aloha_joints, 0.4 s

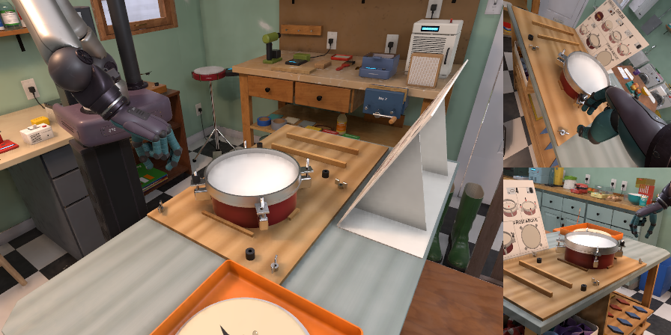R joints 65 26 48 119 30 32 -94, 446 -49 135, 1 0 -100, 68 73 0, 28, tips 15 25 125, 23 68 126, 6 68 126, -10 40 66, -22 39 60. Torso joints 755. Base. Camera 1039 -318 469, -64 58 -50, 69 72 -5
[1.127, 0.449, 0.830, 2.076, 0.528, 0.563, -1.640, 0.29, 0.015, 0.025, 0.125, 0.023, 0.068, 0.126, 0.006, 0.068, 0.126, -0.010, 0.040, 0.066, -0.022, 0.039, 0.060, 0.755, 0.000, 0.000, 0.000]

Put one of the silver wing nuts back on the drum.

[1.113, 0.624, 0.779, 2.055, 0.423, 0.540, -1.773, 0.29, 0.015, 0.024, 0.125, 0.023, 0.068, 0.126, 0.006, 0.068, 0.126, -0.010, 0.040, 0.067, -0.021, 0.039, 0.060, 0.755, 0.000, 0.000, 0.000]
